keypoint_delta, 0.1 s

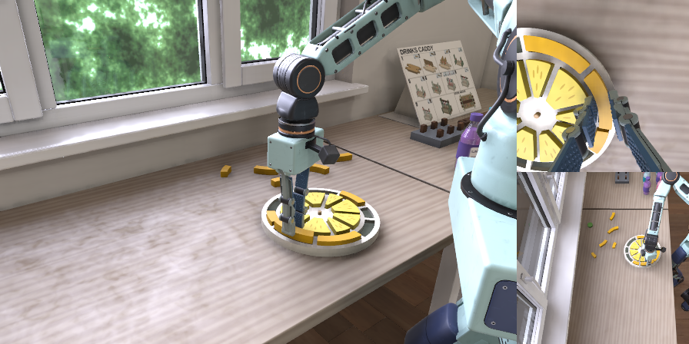R 66 413 663, 1 100 0, -62 1 -79, 19. Base. Camera 466, 0 42 91, 100 0 0

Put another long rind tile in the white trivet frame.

R500501500497500495504500504 B500500500
